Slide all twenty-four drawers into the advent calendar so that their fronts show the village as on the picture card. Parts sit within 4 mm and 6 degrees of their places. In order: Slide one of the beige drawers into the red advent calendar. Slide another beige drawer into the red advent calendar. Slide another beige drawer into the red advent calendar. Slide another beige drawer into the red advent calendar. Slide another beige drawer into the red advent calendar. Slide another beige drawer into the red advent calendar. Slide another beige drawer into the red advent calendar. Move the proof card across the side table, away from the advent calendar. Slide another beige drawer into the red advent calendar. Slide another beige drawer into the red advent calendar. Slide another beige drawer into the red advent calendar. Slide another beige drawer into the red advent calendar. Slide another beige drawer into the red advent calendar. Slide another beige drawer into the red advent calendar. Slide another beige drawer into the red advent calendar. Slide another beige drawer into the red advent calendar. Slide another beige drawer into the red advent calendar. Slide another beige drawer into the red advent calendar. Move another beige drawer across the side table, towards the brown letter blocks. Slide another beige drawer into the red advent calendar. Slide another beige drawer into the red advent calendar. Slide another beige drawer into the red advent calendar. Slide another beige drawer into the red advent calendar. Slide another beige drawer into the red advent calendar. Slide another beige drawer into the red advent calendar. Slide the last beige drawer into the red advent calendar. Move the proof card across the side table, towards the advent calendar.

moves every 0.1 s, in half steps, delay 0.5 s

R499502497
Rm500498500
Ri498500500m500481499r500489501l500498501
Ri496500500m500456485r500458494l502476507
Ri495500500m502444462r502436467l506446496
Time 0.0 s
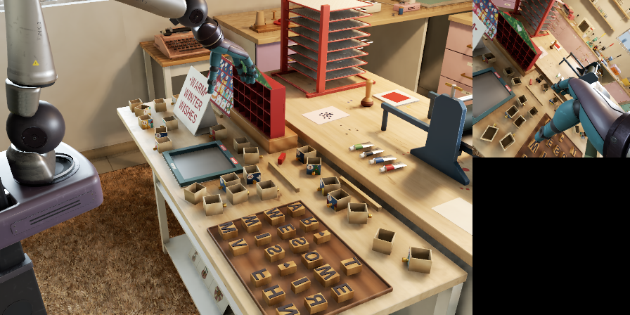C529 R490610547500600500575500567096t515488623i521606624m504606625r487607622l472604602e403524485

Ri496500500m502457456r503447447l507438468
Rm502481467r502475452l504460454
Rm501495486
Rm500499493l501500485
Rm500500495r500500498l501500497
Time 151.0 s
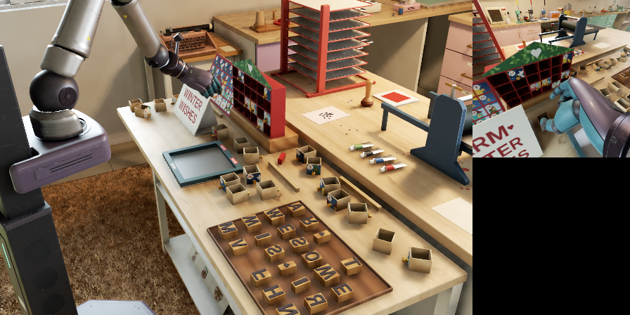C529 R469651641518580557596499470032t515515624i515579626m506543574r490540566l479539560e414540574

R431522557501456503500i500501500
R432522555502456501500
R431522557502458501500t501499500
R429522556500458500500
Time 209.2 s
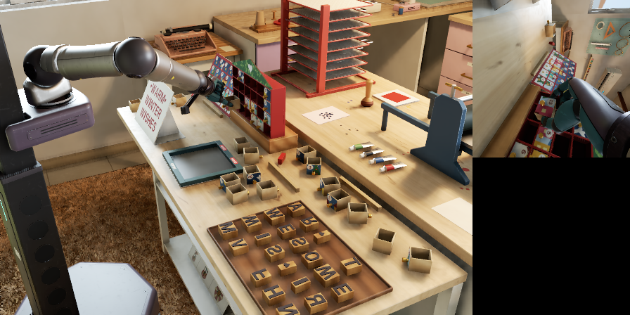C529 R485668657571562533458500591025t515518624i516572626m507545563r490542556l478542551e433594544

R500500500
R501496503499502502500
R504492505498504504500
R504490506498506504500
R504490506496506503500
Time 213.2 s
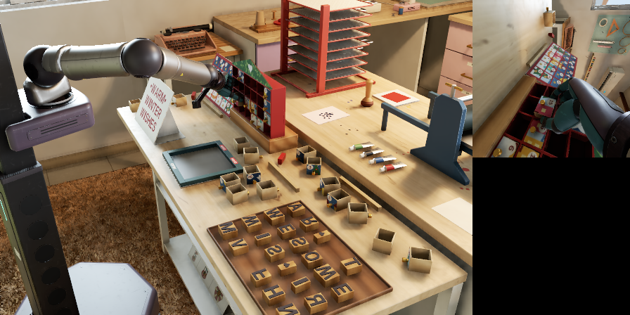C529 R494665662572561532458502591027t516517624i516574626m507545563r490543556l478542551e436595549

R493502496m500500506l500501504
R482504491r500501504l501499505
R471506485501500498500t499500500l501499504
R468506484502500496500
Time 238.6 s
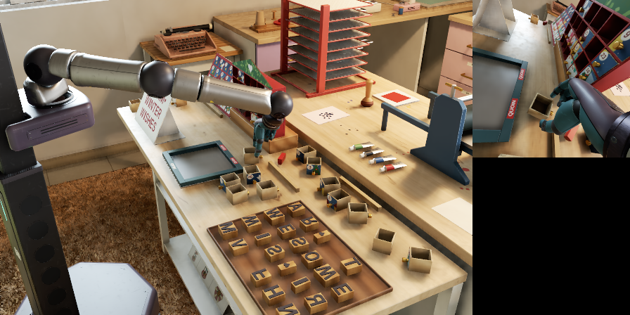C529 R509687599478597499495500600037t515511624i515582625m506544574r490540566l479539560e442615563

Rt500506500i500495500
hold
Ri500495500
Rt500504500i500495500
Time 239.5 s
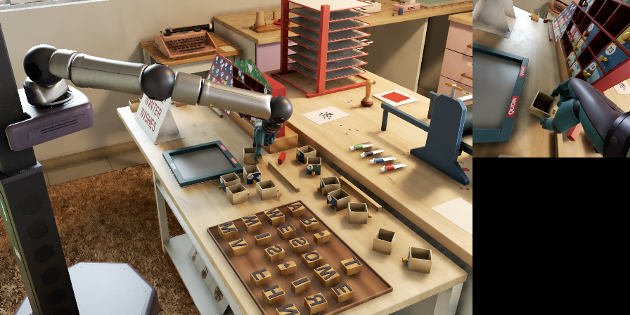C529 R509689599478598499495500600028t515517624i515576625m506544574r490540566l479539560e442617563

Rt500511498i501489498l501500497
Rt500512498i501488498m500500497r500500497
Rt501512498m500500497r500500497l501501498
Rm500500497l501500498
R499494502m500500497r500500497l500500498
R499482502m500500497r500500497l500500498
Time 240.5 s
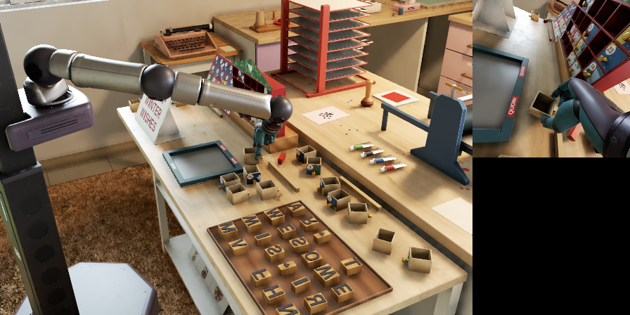C529 R509689599478598499495500600024t515519624i515573625m506544568r490540561l479540555e442616563

R482458509500532500500m500501498r500501499l500501499
R477464511500538500500
R472470511500542500500
R469474509502546501500r499501499l500501499
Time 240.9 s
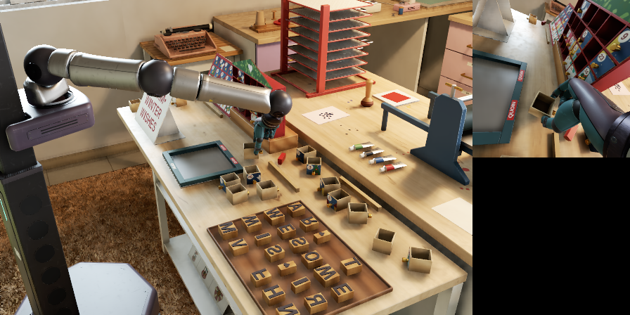C529 R509682600478597500499500600024t515519624i515573625m506544565r490541558l479540553e441611558

R466478510502548501500
R465482511500548500500
R466484514500548500500
R467484517501548498500
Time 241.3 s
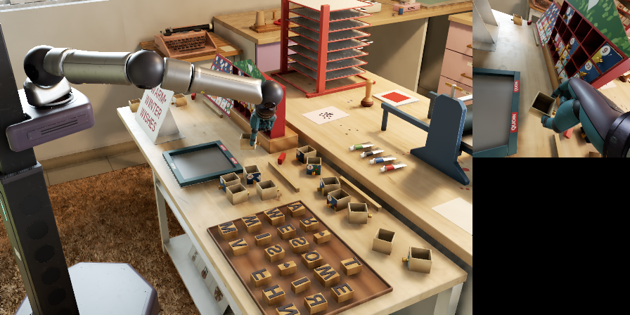C529 R506676601478597504520500598025t515519624i515573625m506545563r490541557l478541552e436600547

R465486516501548498500
R466486514501548498500
R466488514500548500500
R469488516500548500500
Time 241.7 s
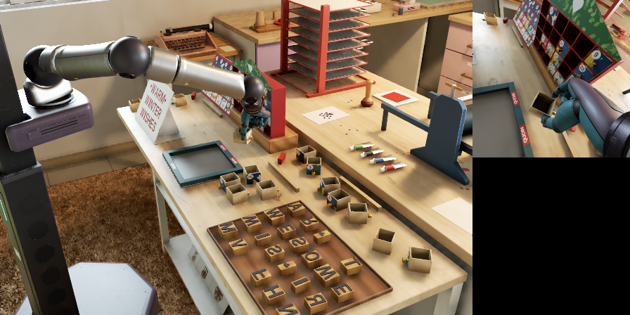C529 R501672604480597510546500589025t515519624i515573625m506545563r490542556l478542551e429589539

R470490519500548500500
R471490521500548500500
R471490521500548500500
R470488523500548500500
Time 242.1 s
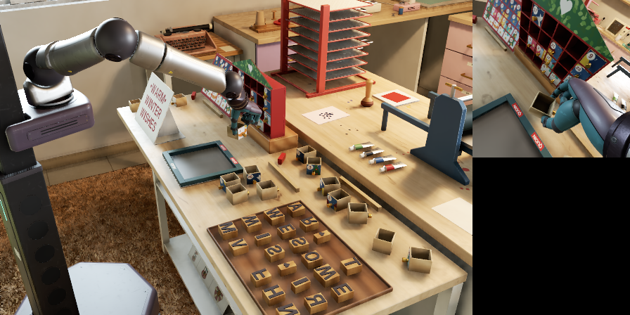C529 R496670606484597516569500572025t515519624i515573625m506545563r490542556l478542551e423576538

R473488522500550500500
R473488522500550500500
R477494522499548497500
R478492525500548500500
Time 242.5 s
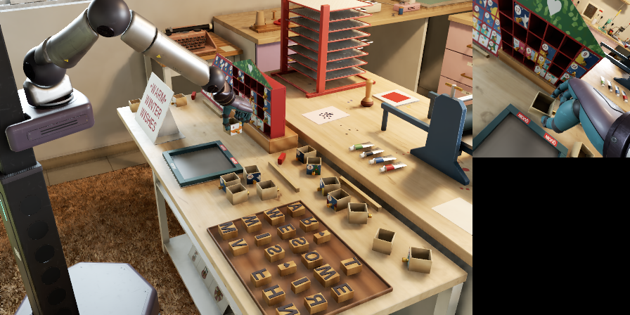C529 R491668610488597520587500550025t515519624i515573625m506545563r490542556l478542551e420563546

R478496525500548500500
R482490527498548499500
R485488526498548499500
R485488529498548499500
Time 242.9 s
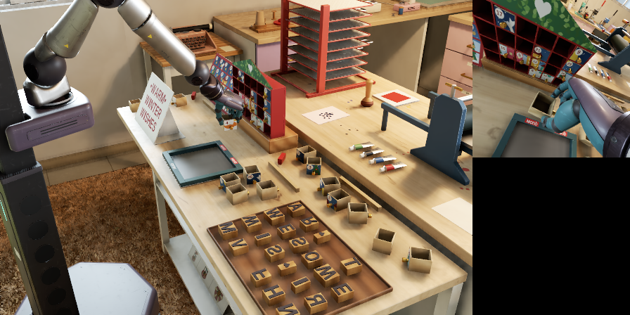C529 R487665614495597523597500523025t515519624i515573625m506545563r490542556l478542551e417550564

R488488528498548499500
R489490526498546499500
R491492527500544500500
R494492526500542500500
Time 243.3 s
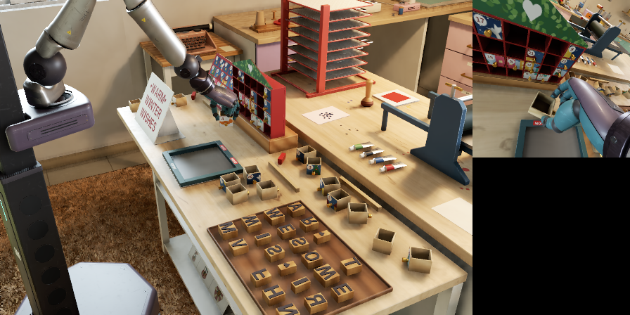C529 R485665619501597523600500495025t515519624i515573625m506545563r490542556l478542551e413543588

R495492527498542499500
R498490530498542499500
R499488533498544499500
R500486536498546499500
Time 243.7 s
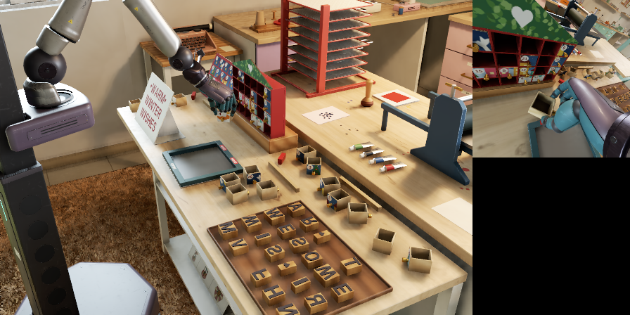C529 R483663623507597522595501468025t515519624i515573625m506545563r490542556l478542551e404542616

R499488533498546499500
R500488531498544499500
R502490528498540499500
R501492525498538499500
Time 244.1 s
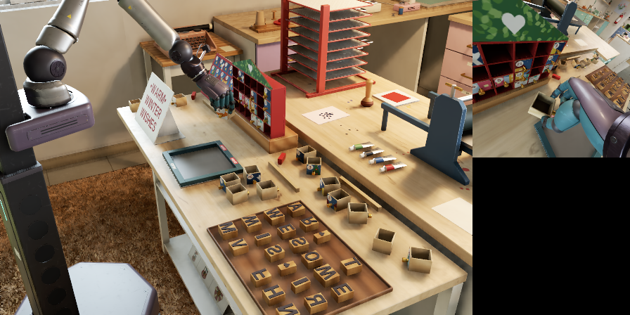C529 R483661628512597520583501445025t515519624i515573625m506545563r490542556l478542551e388556647

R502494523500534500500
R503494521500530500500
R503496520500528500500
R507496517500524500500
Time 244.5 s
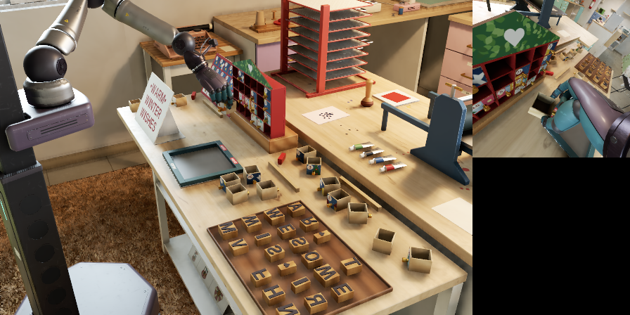C529 R483659633517597515567500425025t515519624i515573625m506545563r490542556l478542551e374578665

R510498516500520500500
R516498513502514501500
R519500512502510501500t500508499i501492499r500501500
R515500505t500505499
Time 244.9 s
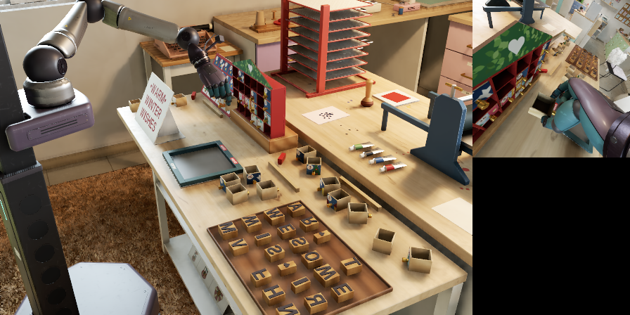C529 R483657638520597512551500414025t515519624i515573625m506545563r490542556l478542551e372589669

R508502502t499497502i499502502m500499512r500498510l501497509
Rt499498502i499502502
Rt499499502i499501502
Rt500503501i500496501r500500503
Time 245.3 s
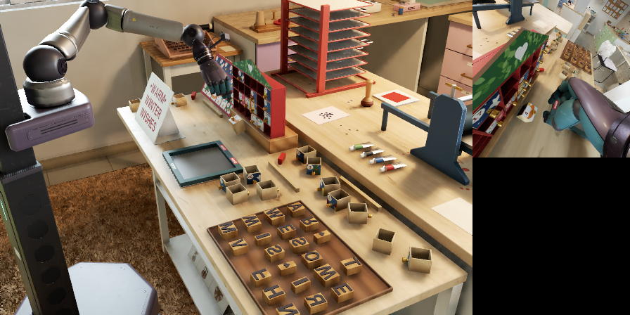C529 R486657640521597510543500409007t516531622i516562623m506545563r490542556l478542551e374593669

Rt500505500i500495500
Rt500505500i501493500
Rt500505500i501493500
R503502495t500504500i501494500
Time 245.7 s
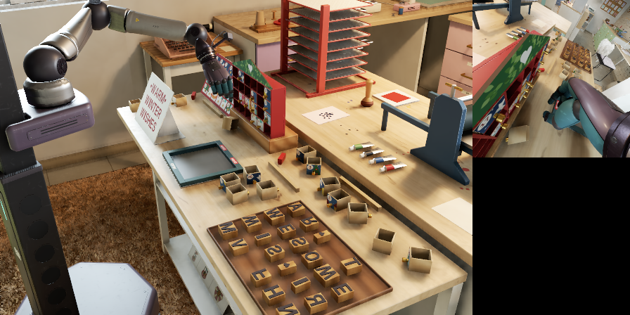C529 R487657641521597510542500409008t515530624i515562626m506544574r490540565l479539559e375593669

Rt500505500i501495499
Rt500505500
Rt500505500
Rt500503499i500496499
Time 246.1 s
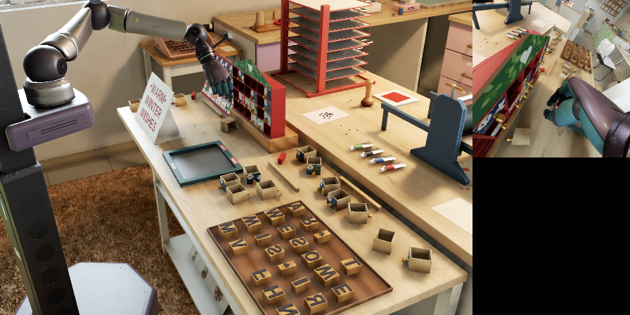C529 R487657641521597510542500409000t515536624i516556626m506544574r490540566l479539560e375593669

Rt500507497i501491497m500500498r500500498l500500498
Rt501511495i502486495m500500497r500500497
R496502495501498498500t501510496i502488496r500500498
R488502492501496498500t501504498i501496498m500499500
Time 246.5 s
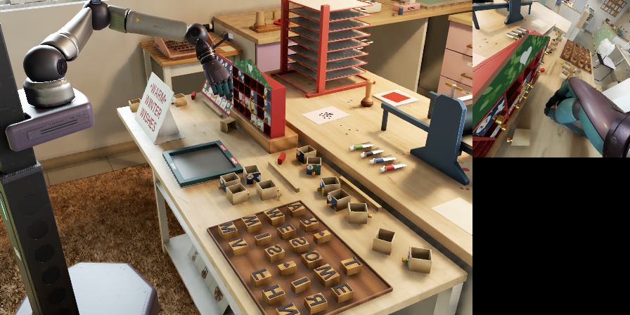C529 R487657641521597510542500409000t515540625i517552626m506544574r490540566l479539560e376593669

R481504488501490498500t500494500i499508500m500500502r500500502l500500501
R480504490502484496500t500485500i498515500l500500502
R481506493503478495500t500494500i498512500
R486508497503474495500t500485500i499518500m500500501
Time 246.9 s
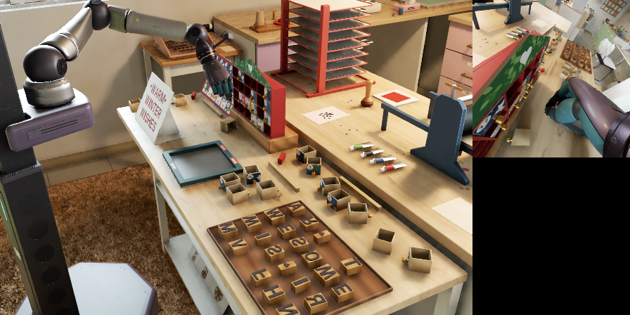C529 R487657641521597510542500409000t515541624i517550625m506544572r490540564l479539558e375593669

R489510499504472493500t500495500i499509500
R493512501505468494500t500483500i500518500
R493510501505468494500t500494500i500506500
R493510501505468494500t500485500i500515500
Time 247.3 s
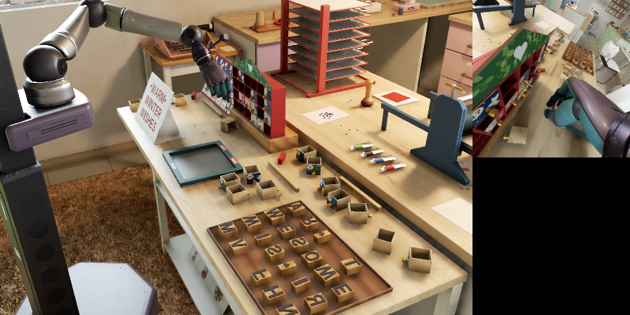C529 R484657640522597513549500413007t515530624i516561625m506544574r490540566l478539560e372590669

R493510501505468494500t500494500i500505500
R493510501505470494500t500488500i500512500
R494510499507472495500t500494500i500505500
R493510501506472496500t500492500i500508500
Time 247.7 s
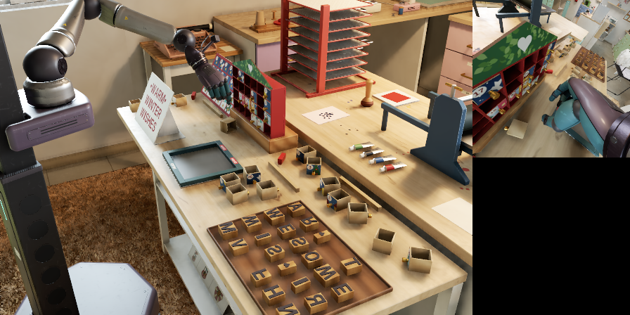C529 R483659640522596519564500423028t515517624i515577625m506544574r490540566l478539560e370581667

R496510500506474496500t500493500i500506500
R496508498506476496500
R497508496505476498500t500495500i500504500
R497508496505476498500i500503500
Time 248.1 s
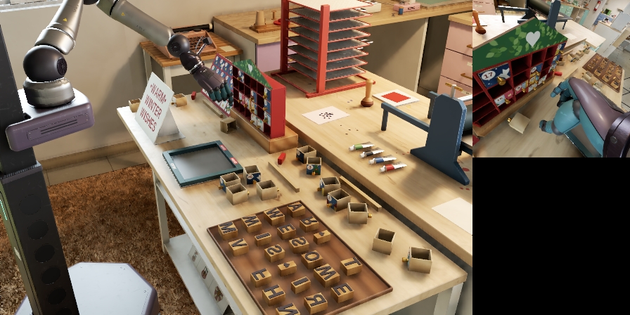C529 R481660641522594526577500436044t515507624i515587626m506544574r490540566l478539560e375567659

R499506502506476496500t500497500i500504500
R498506504506476496500i500502500e559456389
R498506504506476496500t500497500i500502500
R496506503506476496500
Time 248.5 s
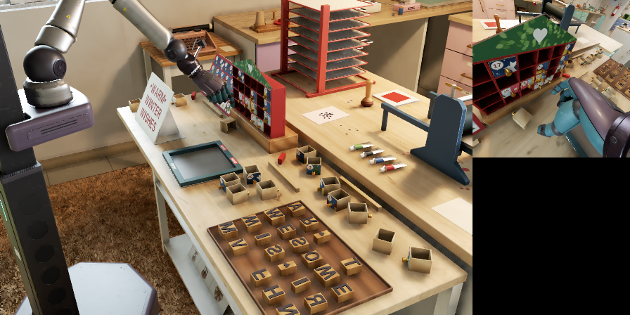C529 R480662642519593532585501448054t515500624i515593626m506544574r490540566l478539560e388551641

R496506503506476496500t500497500i500503500
R496508503508474497500i500502500
R496508503508474497500t500498500i500502500
R496510503507472499500i500501500
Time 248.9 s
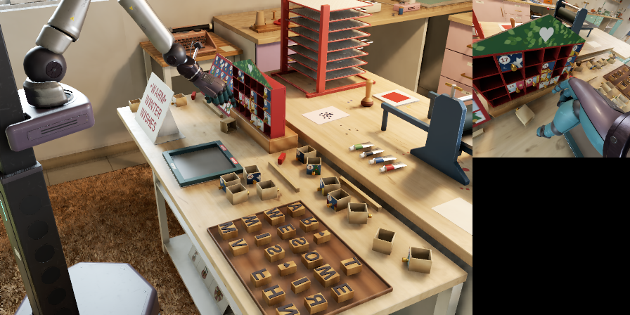C529 R480663643516592537592500460059t515497624i515597626m506544574r490540566l478539560e401544623

R496510503509470500500t500498500i500502500
R498510504509468500500
R498508504510466498500t500498499i500502499
R497510505510466498500
